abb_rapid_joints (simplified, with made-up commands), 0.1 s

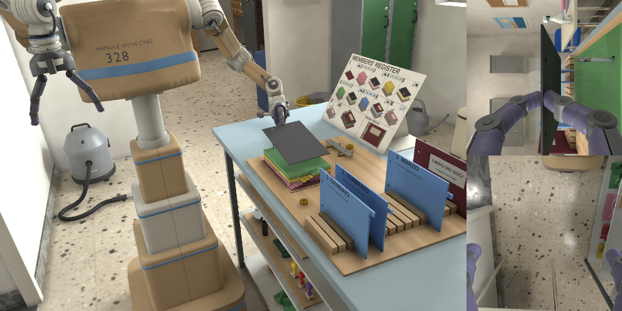R joints 126 7 -126 61 -84 45 44, 470 -216 394, 0 0 -100, 0 100 0, 126, tips 0 -74 146, 0 74 147. L joints -38 26 28 81 -39 51 10, 270 433 132, 93 -37 1, 0 -4 -100, 0, tips 0 5 144, 0 -7 146. Torso joints 653. Base. Camera 1414 -108 679, -85 26 -46, 34 94 -10
T_ROB_R: MoveAbsJ [126.1,7.3,-125.9,60.7,-83.7,45.3,44.3], v10, fine, tool0;
T_ROB_R: g_MoveTo 126.1;
T_ROB_R: Set_thumb [0.0,-74.4,146.1];
T_ROB_R: Set_index [0.0,73.6,146.7];
T_ROB_L: MoveAbsJ [-38.4,26.4,27.5,80.6,-39.1,51.5,10.3], v10, fine, tool0;
T_ROB_L: g_MoveTo 0.0;
T_ROB_L: Set_thumb [0.0,5.3,144.3];
T_ROB_L: Set_index [0.0,-6.7,145.5];
Set_torso [652.8];
Set_base [0.0,0.0,0.0];

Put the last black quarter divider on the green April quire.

T_ROB_R: MoveAbsJ [126.1,7.2,-126.0,60.7,-83.8,45.4,44.3], v10, fine, tool0;
T_ROB_L: MoveAbsJ [-35.6,28.0,23.5,74.2,-38.4,54.8,7.8], v300, fine, tool0;
T_ROB_L: Set_thumb [0.0,-19.8,128.3];
T_ROB_L: Set_index [0.0,34.2,113.5];
Set_base [-0.1,0.0,0.0];
